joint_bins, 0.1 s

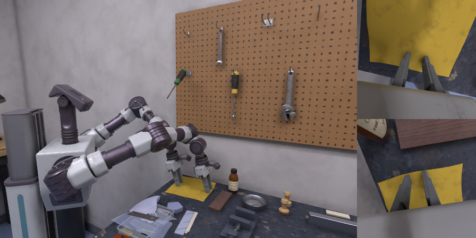R joints 113 -6 -128 52 -74 27 6, 665 -82 2, 20 -18 -96, -65 -76 0, 27. L joints 127 11 -127 102 -44 18 -37, 545 20 3, 20 -17 -97, -65 -76 0, 28. Torso joints 449. Camera 285 -972 521, 25 95 -17, 97 -25 -1

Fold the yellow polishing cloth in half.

128 127 127 127 128 128 128 42 128 128 128 128 128 127 128 45 128
